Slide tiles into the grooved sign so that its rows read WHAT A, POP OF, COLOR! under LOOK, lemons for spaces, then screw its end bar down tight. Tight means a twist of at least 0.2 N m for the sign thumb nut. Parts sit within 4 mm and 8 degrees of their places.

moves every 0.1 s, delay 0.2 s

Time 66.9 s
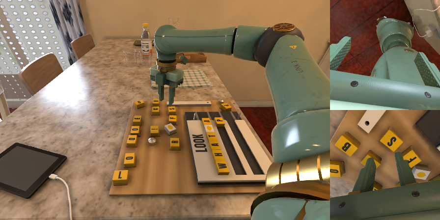C536 R495583385501600499577499437034e551521346 L426523237500600500571500570110e394496178 E455536

R459509519501515501500
R474509513501510500500
R487507506501505500500
R495503502501502501500
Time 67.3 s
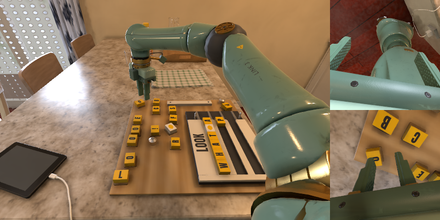C536 R477585393500600499560499420034e531523346 L426522237500600500571500570110e395496178 E455536

R499501501
hold
hold
R501502501
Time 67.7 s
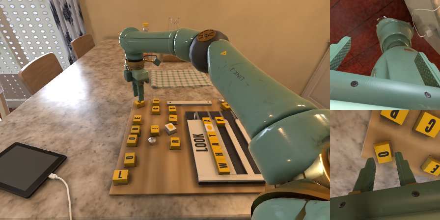C536 R473587395500600500556500417034e525525345 L426522237500600500571500570110e394496178 E455536

R501505502
R501510502500501500500
R501513502
R501512501
